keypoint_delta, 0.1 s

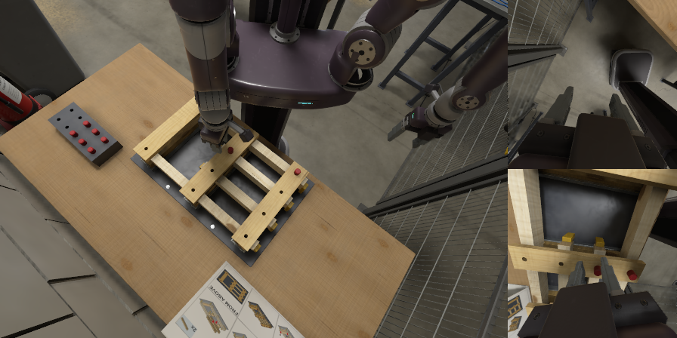R -57 624 314, 0 100 -1, 34 1 94, 31. L 512 613 343, 0 100 0, -96 0 27, 69. Base. Camera 768, 7 93 35, 100 -7 0

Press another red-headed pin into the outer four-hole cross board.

R446497505507501500493500504 L499500500501500500501500500 B500500500
